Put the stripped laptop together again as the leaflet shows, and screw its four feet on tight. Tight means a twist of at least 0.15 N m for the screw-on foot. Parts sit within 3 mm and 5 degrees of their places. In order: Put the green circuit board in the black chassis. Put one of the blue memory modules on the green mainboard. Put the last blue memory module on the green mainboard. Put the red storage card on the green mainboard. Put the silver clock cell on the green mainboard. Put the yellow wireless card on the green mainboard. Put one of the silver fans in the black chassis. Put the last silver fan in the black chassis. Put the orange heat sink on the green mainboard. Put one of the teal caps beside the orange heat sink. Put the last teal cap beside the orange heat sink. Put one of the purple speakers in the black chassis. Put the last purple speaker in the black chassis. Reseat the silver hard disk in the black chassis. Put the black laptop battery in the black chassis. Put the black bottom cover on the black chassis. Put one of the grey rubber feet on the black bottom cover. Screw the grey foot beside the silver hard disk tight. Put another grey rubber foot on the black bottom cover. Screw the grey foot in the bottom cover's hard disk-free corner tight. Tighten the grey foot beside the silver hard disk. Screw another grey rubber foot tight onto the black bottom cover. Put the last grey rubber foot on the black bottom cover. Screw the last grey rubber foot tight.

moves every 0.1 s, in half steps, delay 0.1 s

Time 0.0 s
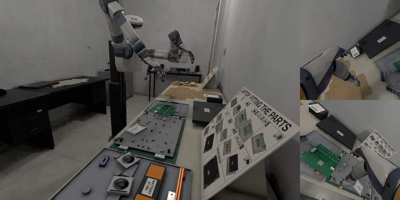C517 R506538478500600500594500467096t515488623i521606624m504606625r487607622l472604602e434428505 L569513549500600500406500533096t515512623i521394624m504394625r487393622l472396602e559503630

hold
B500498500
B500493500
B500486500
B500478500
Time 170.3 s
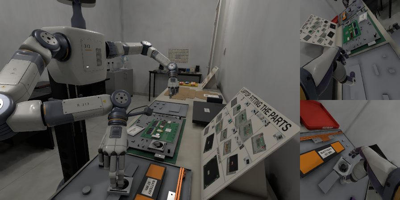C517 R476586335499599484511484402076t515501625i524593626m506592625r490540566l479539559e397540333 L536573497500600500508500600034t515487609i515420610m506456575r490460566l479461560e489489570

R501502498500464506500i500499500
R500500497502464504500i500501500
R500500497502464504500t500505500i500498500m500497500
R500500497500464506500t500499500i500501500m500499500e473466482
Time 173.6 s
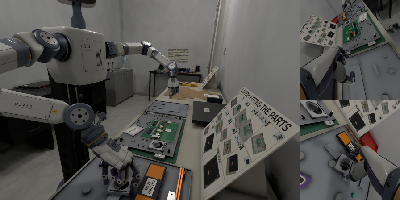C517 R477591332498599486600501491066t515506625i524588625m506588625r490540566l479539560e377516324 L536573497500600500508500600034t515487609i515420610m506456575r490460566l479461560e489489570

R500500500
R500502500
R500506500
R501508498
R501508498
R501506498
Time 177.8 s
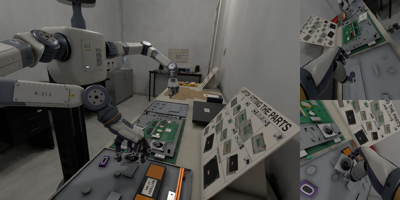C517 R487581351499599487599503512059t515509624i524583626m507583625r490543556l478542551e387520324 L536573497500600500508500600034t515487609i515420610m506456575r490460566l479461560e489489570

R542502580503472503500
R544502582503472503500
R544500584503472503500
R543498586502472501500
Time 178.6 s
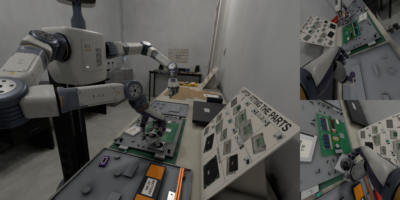C517 R504581387500599489586506551059t515509624i524583626m507583625r490543556l478542551e416531333 L536573497500600500508500600034t515487609i515420610m506456575r490460566l479461560e489489570

R538500588503472503500
R541500587503472503500
R543498586503472503500
R543498586502472501500
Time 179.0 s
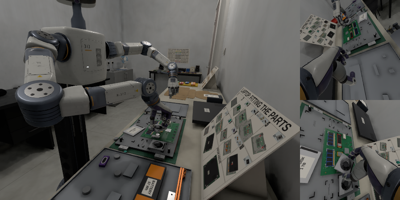C517 R513581405499600491573506568059t515509624i524583626m507583625r490543556l478542551e431534342 L536573497500600500508500600034t515487609i515420610m506456575r490460566l479461560e489489570

R543500589502472501500
R541500587503472503500
R542498583503472503500
R542496577503472500500e562490566
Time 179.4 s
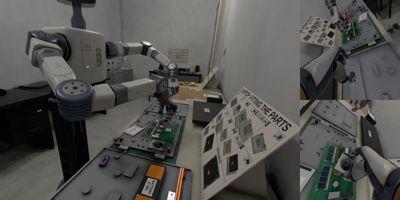C517 R521581424499600493557507582059t515509624i524583626m507583625r490543556l478542551e446535356 L536573497500600500508500600034t515487609i515420610m506456575r490460566l479461560e489489570

R541500579503472500500
R541504582503472503500
R542508583503474503500
R542510577502476501500
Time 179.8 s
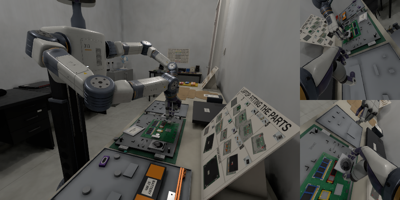C517 R530582441499600494540506592059t515509624i524583626m507583625r490543556l478542551e458533373 L536573497500600500508500600034t515487609i515420610m506456575r490460566l479461560e489489570

R534524565502484501500
R522536548500492500500e523496559
R511540525e512492529
R504532508501498498500e506492508
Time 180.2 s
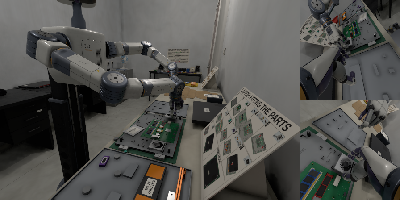C517 R535588452498600494532506595059t515509624i524583626m507583625r490543556l478542551e464531386 L536573497500600500508500600034t515487609i515420610m506456575r490460566l479461560e489489570

R499520502
hold
hold
hold
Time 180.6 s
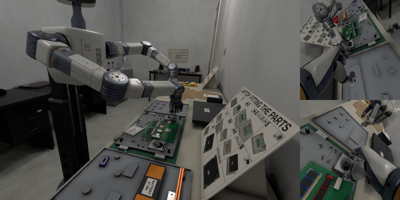C517 R535591452499600495531505595059t515509624i524583626m507583625r490543556l478542551e464531386 L536573497500600500508500600034t515487609i515420610m506456575r490460566l479461560e489489570

hold
R498500499500502500500
R498500499500502503500e503492497
hold
R501502498e506488500
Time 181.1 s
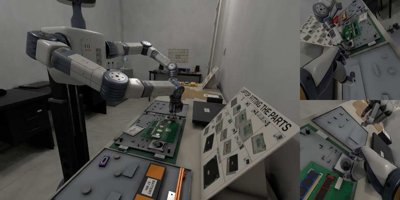C517 R535591452497600495532506595059t515509624i524583626m507583625r490543556l478542551e464530386 L536573497500600500508500600034t515487609i515420610m506456575r490460566l479461560e489489570

hold
R501502498
hold
R502504501
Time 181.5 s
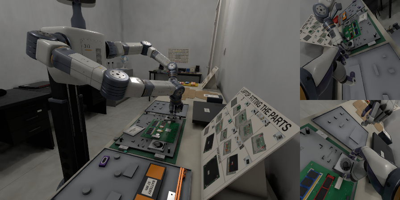C517 R535591452497600495532505595059t515509624i524583626m507583625r490543556l478542551e464529386 L536573497500600500508500600034t515487609i515420610m506456575r490460566l479461560e489489570

hold
R500500500
hold
hold
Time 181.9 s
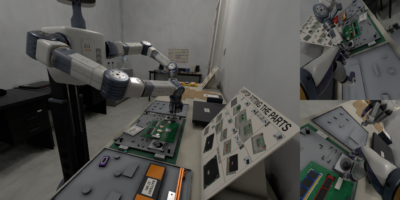C517 R535592452497600495532505595059t515509624i524583626m507583625r490543556l478542551e464530386 L536573497500600500508500600034t515487609i515420610m506456575r490460566l479461560e489489570

hold
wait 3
R502500501
hold
hold
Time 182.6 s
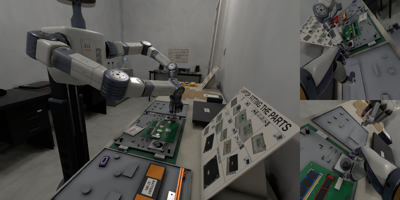C517 R535591452497600495532505595059t515509624i524583626m507583625r490543556l478542551e464530386 L536573497500600500508500600034t515487609i515420610m506456575r490460566l479461560e489489570

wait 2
R501500498
R500498497500502500500e502492494
hold
R498500499
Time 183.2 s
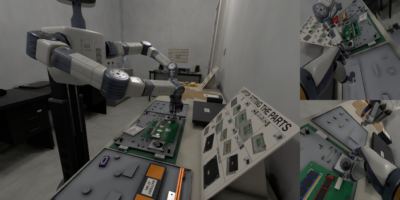C517 R535591452497600495533506594059t515509624i524583626m507583625r490543556l478542551e465528385 L536573497500600500508500600034t515487609i515420610m506456575r490460566l479461560e489489570

hold
hold
hold
R500502500
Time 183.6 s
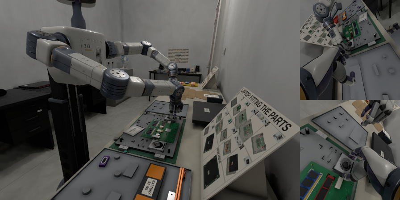C517 R535591452497600495533505594059t515509624i524583626m507583625r490543556l478542551e464529385 L536573497500600500508500600034t515487609i515420610m506456575r490460566l479461560e489489570

Rt502514499i499494499m499494499
R500504500
hold
R501504498
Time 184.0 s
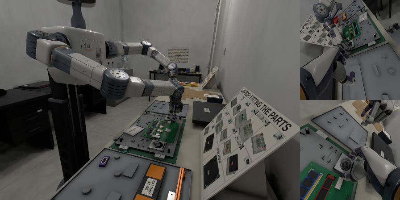C517 R535592452497600495533505594059t516509624i524583625m506583625r490543556l478542551e464529385 L536573497500600500508500600034t515487609i515420610m506456575r490460566l479461560e489489570

R503506500
R500500500
hold
hold
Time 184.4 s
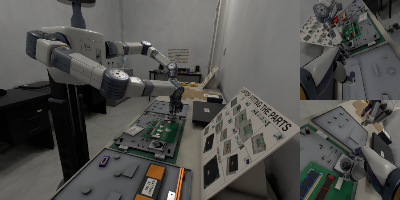C517 R535592452498600495533505594059t516509624i524583625m506583625r490543556l478542551e464529385 L536573497500600500508500600034t515487609i515420610m506456575r490460566l479461560e489489570

Rt500514499
hold
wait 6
R502500501500498500500t499514499i500494500
hold
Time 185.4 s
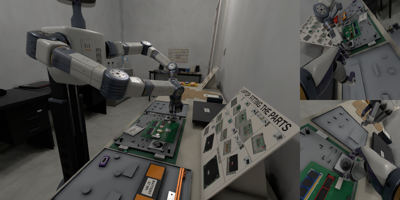C517 R535592452498600495532505595059t516509624i524583625m506583625r490543556l478542551e464529385 L536573497500600500508500600034t515487609i515420610m506456575r490460566l479461560e489489570

R502500501500498500500
Rt500510500i500495500m500496500
Rt500503500i500498500m500498500
Rt500499500i500501500m500501500
Rt500497500i500503500m500503500
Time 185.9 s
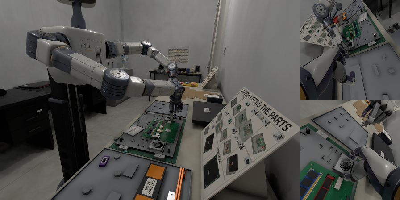C517 R535591452498600495531505595060t515508625i524584625m506583625r490543556l478542551e465529386 L536573497500600500508500600034t515487609i515420610m506456575r490460566l479461560e489489570

Ri500504500m500503500
hold
Rt501498500
R500496500
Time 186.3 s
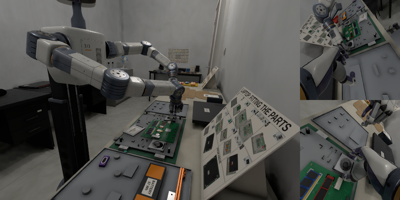C517 R535592452498600495531505595065t515507625i524587625m506586625r490543556l478542551e465529386 L536573497500600500508500600034t515487609i515420610m506456575r490460566l479461560e489489570

R500490500t501498500
R497486500503500500500
R496484502507500498500t499505500i500494500m500494500r500497511l500497509
R490488502507500498500t499511500i500488500m500488500
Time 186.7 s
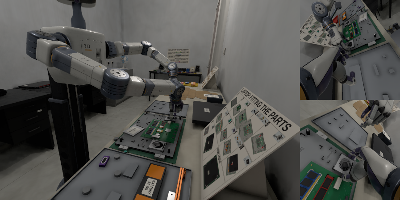C517 R535589452498600497531504595067t516505625i524587625m506586625r490543556l478541551e464528384 L536573497500600500508500600034t515487609i515420610m506456575r490460566l479461560e489489570

R487494502507500498500t499511500i500488500m500488500
R492498501t500510500i500488500m500488500r500500502
Rt500510500m500495500
Rt500510500i500495500m500495500
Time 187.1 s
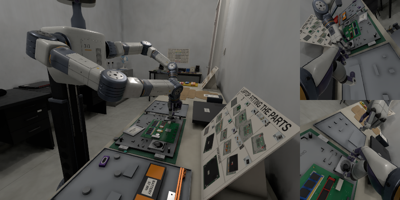C517 R533588453499600501531500595039t515518625i524572625m506571625r490540566l478539560e463529381 L536573497500600500508500600034t515487609i515420610m506456575r490460566l479461560e489489570

Rt500500499m500498500
R499500502t501504499i499495499m500494499r500500499l501501499
Rt500510500i500490500m500490500r499500500l501500500
Ri500490500m500495500r499500500
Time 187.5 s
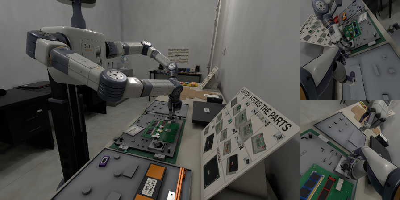C517 R533588453499600501531500595027t515524624i524567625m506566625r490540566l479539559e463529381 L536573497500600500508500600034t515487609i515420610m506456575r490460566l479461560e489489570

Rt500509500i500496500m500496500r500500501
Ri500498500m500497500
Rt500503499i499498500r500500499
Rt500501500i500499500r500500499
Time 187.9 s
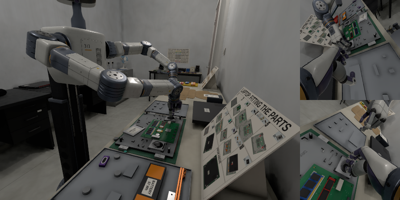C517 R533588453499600500531500595010t515535624i524560625m506560625r490540566l479539560e463529381 L536573497500600500508500600034t515487609i515420610m506456575r490460566l479461560e489489570

Rt500504499i500498499m500498499
Rt500498500i501500500m501500500
Rt500499500m500501500
Ri500501501m500501501
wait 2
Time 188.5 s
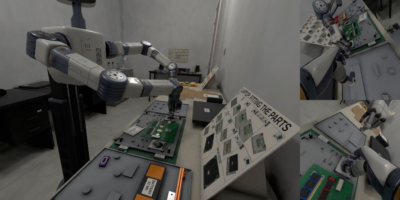C517 R533588453499600500531500595009t515535624i524559626m506559626r490540566l479539560e463529381 L536573497500600500508500600034t515487609i515420610m506456575r490460566l479461560e489489570

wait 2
R498504499
R498506499
R498508499
R500506500
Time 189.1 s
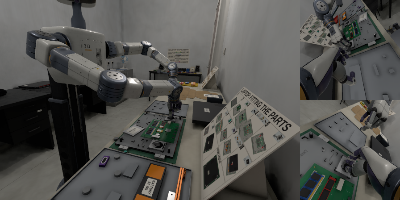C517 R532589453499600500531500595008t515535624i524559626m506559626r490540566l479539560e463530381 L536573497500600500508500600034t515487609i515420610m506456575r490460566l479461560e489489570

R500506500
hold
R500504500
hold
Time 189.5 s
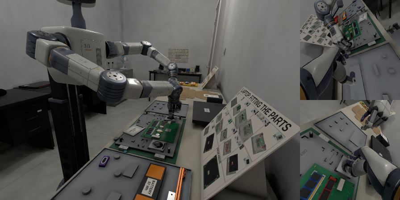C517 R532590453499600501531500595008t515535624i524559626m506558625r490540566l479539560e463530381 L536573497500600500508500600034t515487609i515420610m506456575r490460566l479461560e489489570

R497506500
hold
R498504499
R501506498
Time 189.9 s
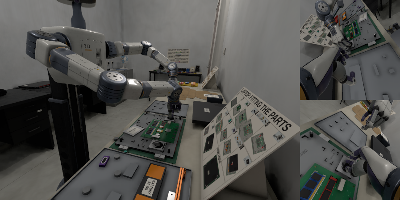C517 R532590453499600501531500595008t515535624i524558626m506558625r490540566l479539560e462531381 L536573497500600500508500600034t515487609i515420610m506456575r490460566l479461560e489489570

R500500500
hold
hold
hold
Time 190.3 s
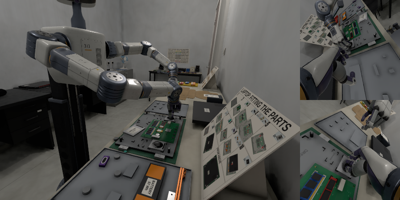C517 R532590453499600500531500595008t515535624i524559626m506559626r490540566l479539560e462531381 L536573497500600500508500600034t515487609i515420610m506456575r490460566l479461560e489489570

hold
Ri500500499
hold
R500502500
R499504502m500500499
R497504500i500500501
R497504500i500502501
R497504500500502500500t501504499i499499499m500498499l500500499
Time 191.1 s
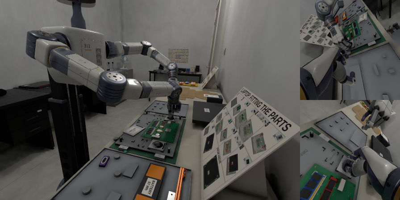C517 R532590453499600500531500595008t515535624i524559625m506558625r490540566l479539560e462531381 L536573497500600500508500600034t515487609i515420610m506456575r490460566l479461560e489489570

R497506500t501508498i499497499m500496499r500500497l500500498
Rt501508498m500496499l501500497
Rt501507498i500497499m500497499r500500497
Rt499494502i501502501m500504502r500500502l500500502
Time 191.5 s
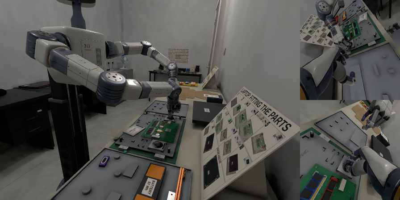C517 R532591453499600501532500595000t516542622i523556624m506555623r490540563l479539557e462531381 L536573497500600500508500600034t515487609i515420610m506456575r490460566l479461560e489489570

Ri501504502m500504502r500500502
R498504499t499493502r500500502l500500502
R498506499t500494502i501504502m500502501r500500501
Rt500495501i501504501
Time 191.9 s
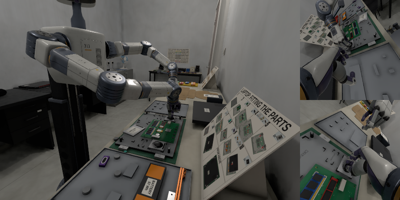C517 R531590453500600501532500595004t515538624i523557625m506558625r490540565l479539559e462531381 L536573497500600500508500600034t515487609i515420610m506456575r490460566l479461560e489489570

Rt500495501m500502500
Ri501504501
Rt500495501i501504501
Rm500499500
R500510500m500499500
R500512500
hold
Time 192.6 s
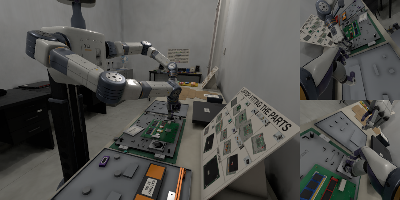C517 R532590453500600501532500595009t515535624i524558625m506559625r490540565l479539559e462531381 L536573497500600500508500600034t515487609i515420610m506456575r490460566l479461560e489489570

R500514497
hold
R498516499t499497501
R498518499
R503502500
R501502498
Rt500497501i500503500
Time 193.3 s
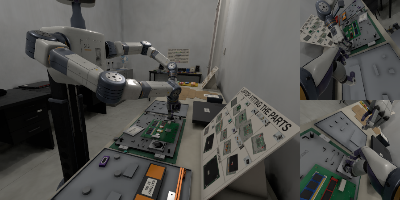C517 R532590453499600500532500595011t515533625i524560626m506559625r490540565l479539559e462531381 L536573497500600500508500600034t515487609i515420610m506456575r490460566l479461560e489489570

Rt500500501i499501499
Ri499499499
Rt500501500i500498500
R498502499t501497499i500501500m500504500
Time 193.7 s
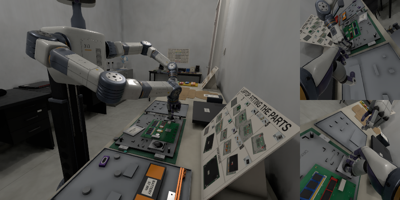C517 R532590453499600500532500595011t514534625i523561625m506559625r490540566l479539559e462531381 L536573497500600500508500600034t515487609i515420610m506456575r490460566l479461560e489489570

R497486497500506500500t501496499
R495462493498514499500m500503500
R494450474498524499500t500495500i500504500m500504500
R490456447500530500500t500497500i500504500
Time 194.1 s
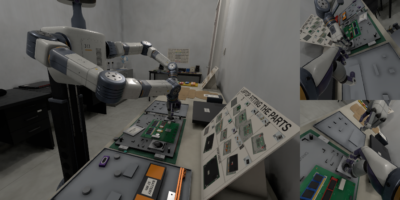C517 R531585452500600500539500592017t515530624i524562625m506562625r490540566l479539559e461528375 L536573497500600500508500600034t515487609i515420610m506456575r490460566l479461560e489489570

R486474420500532500500t500497500i500504500m500504500
R485490406500532500500t500497500i500504500m500503500e458486417
R483498396500534500500
R483498396500534500500t500497500i500503500m500503500
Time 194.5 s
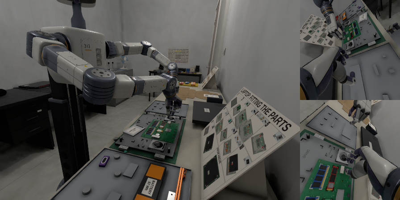C517 R528581434500600500559500581026t515526624i524567625m506567625r490540566l479539559e453525358 L536573497500600500508500600034t515487609i515420610m506456575r490460566l479461560e489489570

R484494398500532500500
R484494398500532500500t500498500i500502500m500503500
R485494401499532502500t500498500
R484496398500534503500t500497500i500502500m500502500e446484449
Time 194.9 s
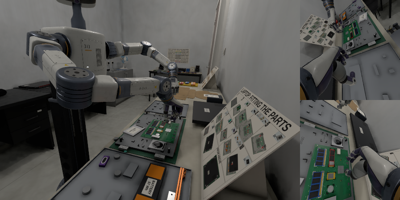C517 R525579413500600500577500564031t515524624i524570625m506570625r490540566l479539559e441524345 L536573497500600500508500600034t515487609i515420610m506456575r490460566l479461560e489489570

R484496398500532500500t500498500
R485498401500532500500t500497500i500503500m500502500
R483498399500532500500t500498500
R481496395500534500500t500497500i500503500m500503500
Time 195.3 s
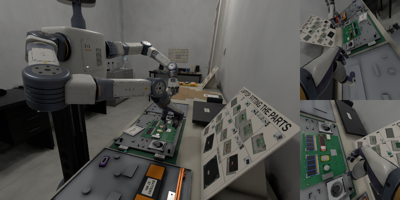C517 R522578391500600500590500543036t515521624i524573625m506572625r490540566l479539559e429522335 L536573497500600500508500600034t515487609i515420610m506456575r490460566l479461560e489489570

R483498396500532500500m500502500
R483502396499532502500t500498500i500502500m500503500e454486474
R483502396499532502500
R484498398500532500500t500498500i500502500m500502500
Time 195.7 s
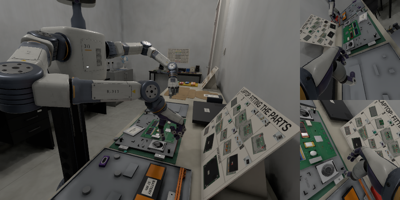C517 R518578369500600500598500520042t515519624i524575625m507576625r490540566l479539559e418519329 L536573497500600500508500600034t515487609i515420610m506456575r490460566l479461560e489489570

R487498397500532500500
R490496397500532500500t500497500i500503500m500502500
R490498397499534502500i500502500e475486489
R487500397497534500500t501498500i500502500m500502500
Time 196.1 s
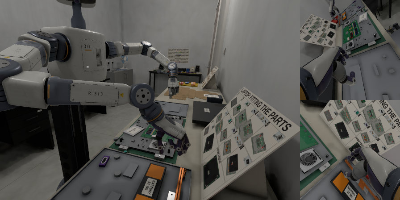C517 R516578347500600501600500496046t514516624i524578625m507578625r490540566l479539559e411517326 L536573497500600500508500600034t515487609i515420610m506456575r490460566l479461560e489489570

R485506403498530499500
R481516408500528500500t500499500
R483530418500524500500t500499500
R487540432500518500500
